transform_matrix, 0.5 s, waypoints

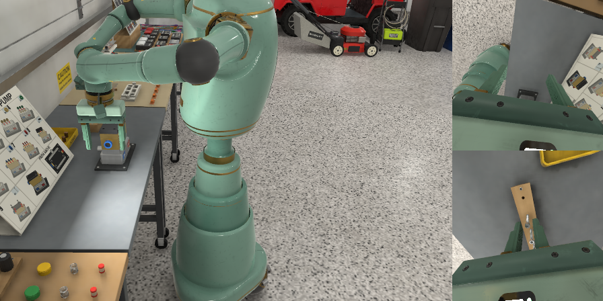R 467 -269 943, -1 0 -100, 98 -21 -1, 21. L 398 328 1070, 0 0 -100, 98 -21 0, 77. Base. Camera 331 1276 1567, -24 -84 -49, -97 25 4
right matrix: 0.211 0.977 -0.011 0.467 0.978 -0.211 0.000 -0.269 -0.002 -0.011 -1.000 0.943; gripper: 0.021
left matrix: 0.207 0.978 0.002 0.398 0.978 -0.207 0.000 0.328 0.000 0.002 -1.000 1.070; gripper: 0.077
base: 0.000 0.000 0.000

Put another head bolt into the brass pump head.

right matrix: 0.211 0.977 -0.010 0.467 0.977 -0.211 0.000 -0.269 -0.002 -0.010 -1.000 0.942; gripper: 0.000
left matrix: 0.207 0.978 0.004 0.398 0.978 -0.207 0.000 0.328 0.000 0.004 -1.000 1.070
